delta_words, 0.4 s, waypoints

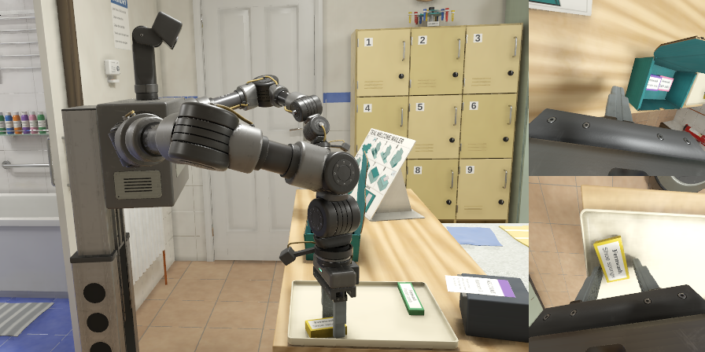R 117 451 817, 0 100 0, -18 0 98, 55. L 199 354 1484, 15 91 -40, -14 -38 -92, 0. Base. Camera 472, -1 20 98, 100 3 0

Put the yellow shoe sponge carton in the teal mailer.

R left 1 down 1 tipaway 0 close 40 L down 1 B500500500
